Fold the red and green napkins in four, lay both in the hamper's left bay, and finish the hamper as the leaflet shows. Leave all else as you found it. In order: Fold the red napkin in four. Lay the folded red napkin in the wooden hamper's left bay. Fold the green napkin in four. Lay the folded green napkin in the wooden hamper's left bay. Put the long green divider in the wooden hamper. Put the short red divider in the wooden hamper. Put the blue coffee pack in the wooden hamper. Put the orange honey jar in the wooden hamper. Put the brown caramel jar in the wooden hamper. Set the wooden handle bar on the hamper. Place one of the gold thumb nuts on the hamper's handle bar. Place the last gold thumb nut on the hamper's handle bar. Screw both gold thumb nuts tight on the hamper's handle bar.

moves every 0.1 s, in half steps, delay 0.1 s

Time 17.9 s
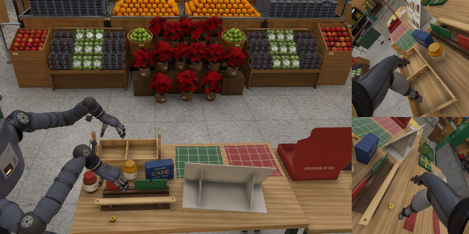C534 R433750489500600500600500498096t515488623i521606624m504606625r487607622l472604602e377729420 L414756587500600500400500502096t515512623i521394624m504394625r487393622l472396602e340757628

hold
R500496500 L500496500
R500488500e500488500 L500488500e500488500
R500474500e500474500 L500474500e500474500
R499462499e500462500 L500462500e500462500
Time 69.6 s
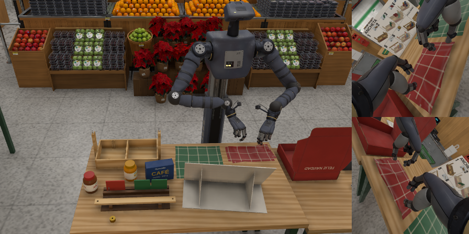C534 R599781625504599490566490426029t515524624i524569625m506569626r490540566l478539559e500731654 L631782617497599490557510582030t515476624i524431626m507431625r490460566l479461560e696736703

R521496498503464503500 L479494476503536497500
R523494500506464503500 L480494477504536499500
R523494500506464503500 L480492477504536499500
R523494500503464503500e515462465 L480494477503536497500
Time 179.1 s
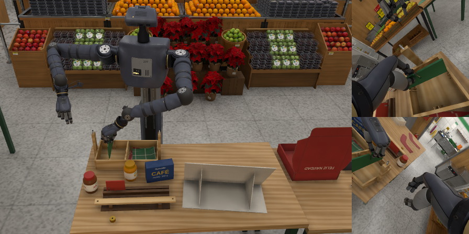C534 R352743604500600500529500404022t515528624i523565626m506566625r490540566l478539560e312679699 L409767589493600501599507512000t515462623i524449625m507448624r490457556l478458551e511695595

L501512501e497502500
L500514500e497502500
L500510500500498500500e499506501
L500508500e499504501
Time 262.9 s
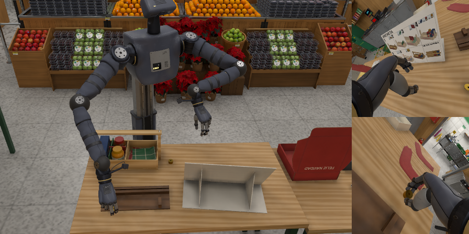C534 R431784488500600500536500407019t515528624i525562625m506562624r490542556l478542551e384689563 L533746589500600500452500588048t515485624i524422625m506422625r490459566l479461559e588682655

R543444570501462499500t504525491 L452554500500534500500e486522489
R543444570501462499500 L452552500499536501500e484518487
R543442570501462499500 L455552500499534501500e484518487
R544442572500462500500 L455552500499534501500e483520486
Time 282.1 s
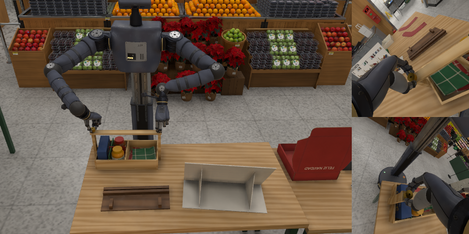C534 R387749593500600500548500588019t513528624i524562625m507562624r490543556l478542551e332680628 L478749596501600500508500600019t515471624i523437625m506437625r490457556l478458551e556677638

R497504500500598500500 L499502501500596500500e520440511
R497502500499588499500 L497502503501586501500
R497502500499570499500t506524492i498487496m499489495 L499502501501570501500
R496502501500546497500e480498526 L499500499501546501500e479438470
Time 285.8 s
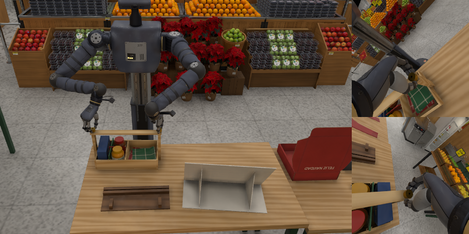C534 R386749593500600500448500414027t514524624i523567626m506566624r490543556l478542551e327706652 L478749596500600500488500401026t517475624i524433625m506434625r490457556l478458551e526668615

Rt501496500i500508499m500507500r500498506l501497504 Lt499505500i499494500r500502507
Ri501503500m500504501r500499504l501499505 Lt499502500m500497500l501501506
Lr500501503l500500504
R499498499500480500500i500499500r500500502l500500502 L500500500500482500500r500500502
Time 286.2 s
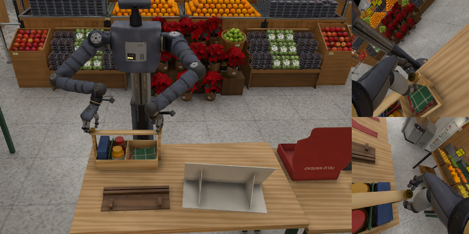C534 R386749593500600500448500415040t515520624i524576625m506574625r490541561l479539556e327706652 L478749596500600500488500401040t516481624i524426625m506426625r490460562l478460556e526668615

R499500499500440500500i500499500r500500502l500500502 L500500500500442500500r500500502l500500502e537502517
R500500500500408500500r500500502 L501500501499408501500
R500498503500396500500r500500502l500500502 L501498501499396501500r500500502e574504539
R501498504499396499500r500500502 L501498501500396500500r500500502
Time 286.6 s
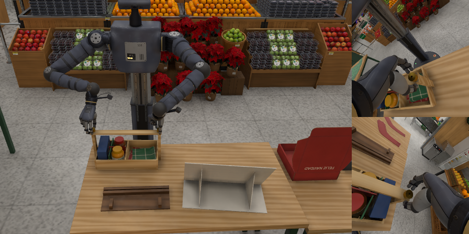C534 R386749593499600501503501400040t515519624i524574625m506574625r490541564l478539558e316694658 L478749596500600500543500410040t515481624i523426625m506426625r490460565l478460559e537669621

R501498501500400497500e458422514 L501498499500400500500l501501501e574494548
R500500500500406497500l501500501e470422493 L501502501499406501500
R497498497500420497500r500499501e483432483 L500500500500420503500
R497498497500432497500e496442473 L500498500500432503500
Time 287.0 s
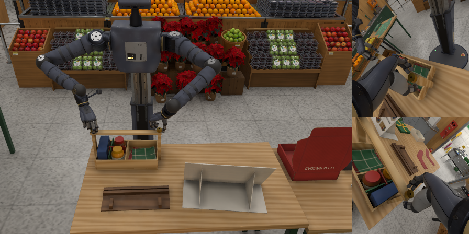C534 R386749593499600500560501420040t515519624i524574625m506574625r490541565l479539559e310682659 L478749596501600500587499451040t515481624i523426625m506426625r490460566l479461560e548668628

R496498499499436499500 L500500500500436500500
R496498499500438500500 L500500500500436500500
R499500501500436500500 L501500501499436501500e523474522
R500498500500434500500 L501500501497434500500
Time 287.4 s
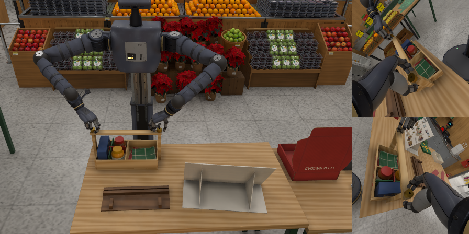C534 R386749593499600500590501456040t515519624i524574625m506574625r490540566l479539560e310674654 L478749596501600500600499497040t515481624i523426625m506426625r490460566l479461560e556665635

R501498499500440497500 L500500500500440500500
R503500500501448499500 L499500501501450501500e506470503
R500500500500454500500e508512486 L499498501500456500500e509496508
R500500500500456500500e518504470 L499498501500456500500
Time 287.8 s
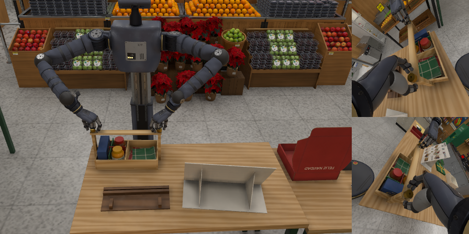C534 R386749593500600500600500497040t515519624i524574625m506574625r490540566l479539560e314676648 L478749596500600500593500537040t515481624i523426625m506426625r490460566l479461560e558658637

R500500500500456500500 L499498501500454500500
R503500500500446500500 L501502501500446500500
R501502501500436500500 L503502500500434500500
R501500499500428500500 L501500496499426499500
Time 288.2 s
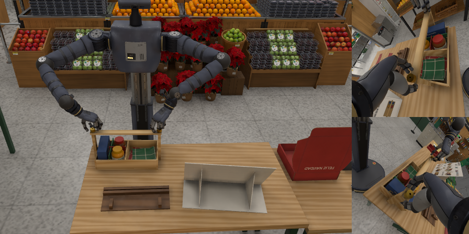C534 R386749593501600500594499534040t515519624i524574625m506574625r490540566l479539560e318678642 L478749597500600501573499568040t515481624i523426625m506426625r490460566l479461560e562665642

R500500497500414503500 L501500496499414499500
R499500499500402503500e562500435 L497500497497402500500e467558479
R500500500500396500500 L499500499497396500500
R500500500500396500500 L500500497499394499500
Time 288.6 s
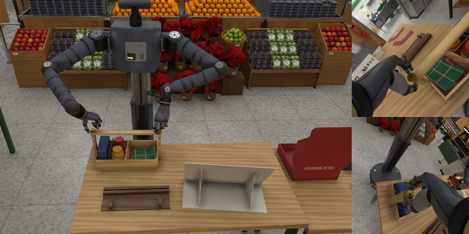C534 R386749593501600500554500584040t515519624i524574625m506574625r490540566l479539560e329679631 L478749596500600500516500599040t515481624i523426625m506426625r490460566l479461560e559678642

R500500500500396503500e558490453 L500500500501394499500e423556450
R500500500500402503500 L497500503501402499500
R500500500499438501500 L497500503500438497500
R500500500499478501500
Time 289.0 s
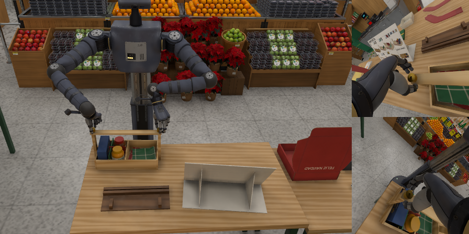C534 R387749593501600500485500599040t515519624i524574625m506574625r490540566l479539560e341678621 L478749596499600500446500584040t515481624i523426625m506426625r490460566l479461560e545690633

hold
hold
hold
hold
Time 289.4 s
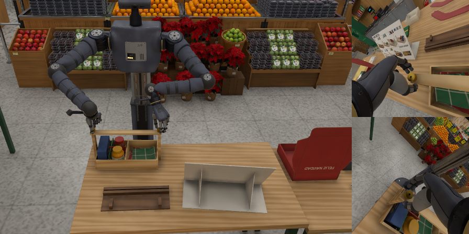C534 R386749593500600500482500598040t515519624i524574625m506574625r490540566l479539560e342678620 L478749596500600500443500582040t515481624i523426625m506426625r490460566l479461560e542692632

L500502500
hold
L499502501
hold
L500500500
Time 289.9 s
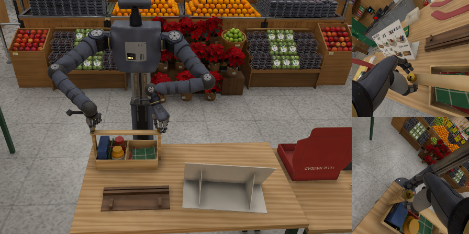C534 R386749593500600500482500598040t515519624i524574625m506574625r490540566l479539560e342678620 L478749596500600500443500582040t515481624i523426625m506426625r490460566l479461560e542692632

hold
Rt500508500i500491500m500492500 Lt500491500i500507500m500508500
R499500501t500511500i500488500m500488500 Lt500488500i500511500m500511500
Rt500511500i500489500m500489500 L500498500t500489500i500511500m500511500
Rt500503501 Lt500495499i500501500m500501500
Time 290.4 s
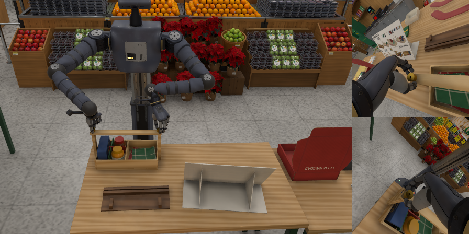C534 R386749593500600500482500598023t515527624i524564626m506565626r490540566l479539560e342678620 L478749596500600500443500582023t515473625i524435625m506434625r490460566l479461560e542692632

Rt501506498i499497498m500497498 Lt502480493i499506498m500508496r500500498l500500498
Rt502523492i498489496m500490495r500500498l500500498 Lt504465485i498514495m499515492r500500497
R500502500t504536484i497483493m499484492r500500497 Lt505461481i498518493m499519491l501500497
Ri498484494l501500497 Lt504461480i497520493m499521490r500500497
